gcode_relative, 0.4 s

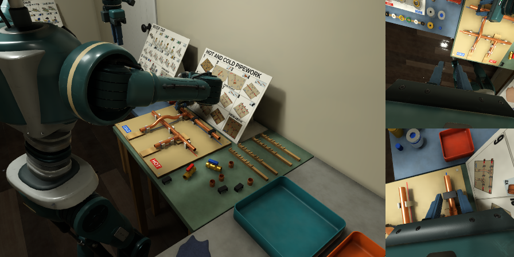R 595 -43 47, 21 48 -85, 92 -40 0, 37. L 444 151 363, 0 0 -100, -40 -92 0, 30. Base. Camera -301 -658 683, 70 43 -58, 53 -85 1

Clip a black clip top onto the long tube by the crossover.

T1 G91 G1 X-2.9 Y-6.3 Z14.0 A-0.1 B0.2 C0.0 S37.1
